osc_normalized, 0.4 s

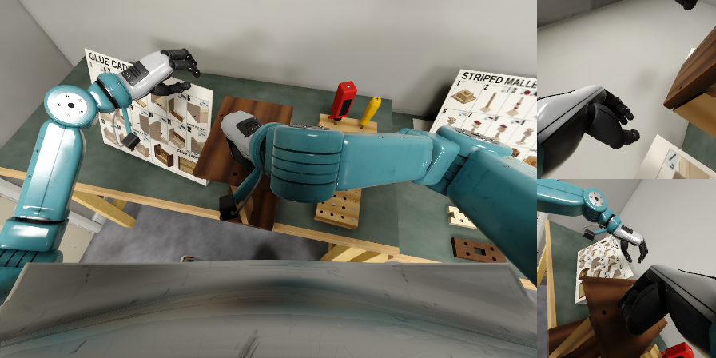R 337 56 1116, 17 17 -97, 86 45 23, 0, tips 21 45 80, 18 47 124, 6 44 74. L 533 175 1126, 63 -42 -65, -32 62 -72, 21, tips 15 -29 124, 21 -64 126, 4 -65 125. Base. Head 0 62. Camera 95 0 1479, 47 0 -88, 0 -100 0

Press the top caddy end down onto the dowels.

[0.009, -0.009, -0.053, 0.000, 0.000, 0.000, 1.00, 0.000, 0.000, 0.000, 0.000, 0.000, 0.000, 0.000, 0.000, 0.000, 0.000, 0.000, 0.000, 0.000, 0.000, 0.000, 0.56, 0.000, 0.000, 0.000, 0.000, 0.000, 0.000, 0.000, 0.000, 0.000, 0.000, 0.000, 0.000, 0.000, 0.000]
